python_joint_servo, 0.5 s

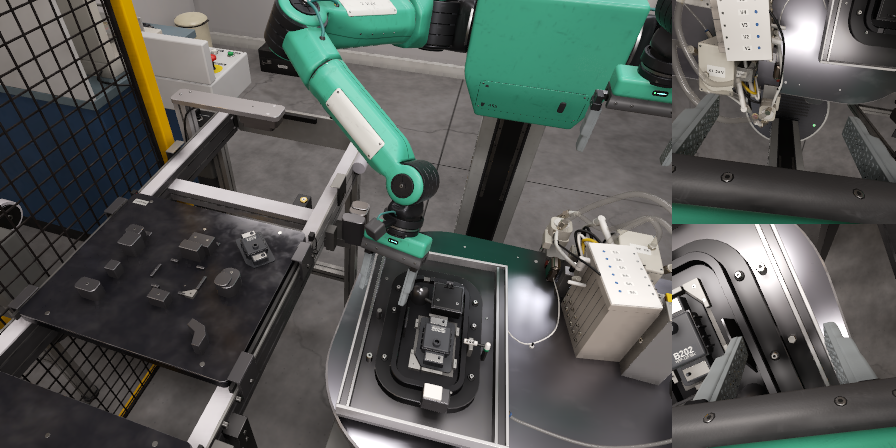R joints 106 35 -123 99 -107 59 82, 683 -203 1008, 42 -7 -91, -19 -98 -1, 68. L joints 112 35 -84 107 113 -102 75, 500 115 1265, 0 0 -100, 0 -100 0, 110. Torso joints 705. Camera 1196 -117 1681, -67 -23 -70, -32 95 -1
right.servo_j([1.855, 0.608, -2.140, 1.734, -1.870, 1.026, 1.435])
right.gripper.move(0.068)
left.servo_j([1.949, 0.605, -1.468, 1.864, 1.965, -1.772, 1.316])
left.gripper.move(0.110)
torso.move(0.705)

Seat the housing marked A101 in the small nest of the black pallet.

right.servo_j([1.855, 0.874, -2.149, 1.838, -1.936, 1.104, 1.497])
left.servo_j([1.949, 0.605, -1.468, 1.864, 1.964, -1.772, 1.315])
